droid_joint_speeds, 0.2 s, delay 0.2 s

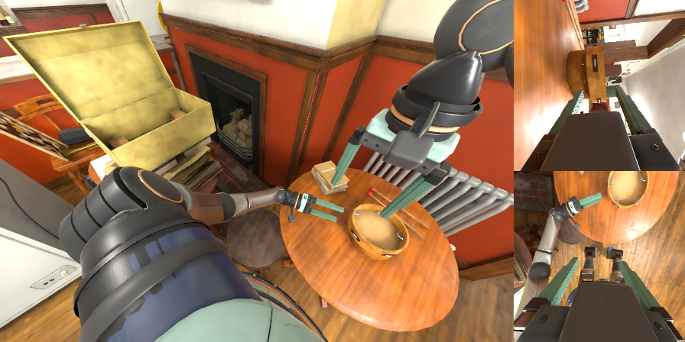R joints 110 1 -78 87 -70 102 -90, 342 61 1125, 0 0 -100, 0 -100 0, 80. L joints 25 18 -32 44 139 -61 -33, 525 83 783, 42 -91 0, 0 0 100, 62. Torso joints 356. Camera 93 58 1374, 45 49 -74, 74 -68 0

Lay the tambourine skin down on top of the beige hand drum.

[0.00, 0.00, 0.00, 0.00, 0.00, 0.00, 0.00, 0.00, -0.15, 0.24, 0.06, 0.41, 0.01, 0.08, 0.20, 0.22, 0.000]
